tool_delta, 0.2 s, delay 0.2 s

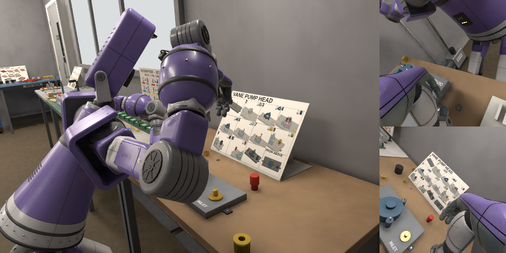R 52 195 720, 0 100 0, 60 0 80, 52, tips 15 13 124, 23 80 125, 6 81 125, -10 40 66. L -171 475 1086, 1 100 -2, -9 2 100, 9, tips 18 -30 107, 17 -64 108, 7 -43 74, -10 -40 66. Base. Camera 517, -2 30 95, 100 7 0

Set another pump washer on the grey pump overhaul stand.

R500500500500500500501t500499500i500500500r500500500 L513502534501501513501t500500500i500500500m500500500r500500500
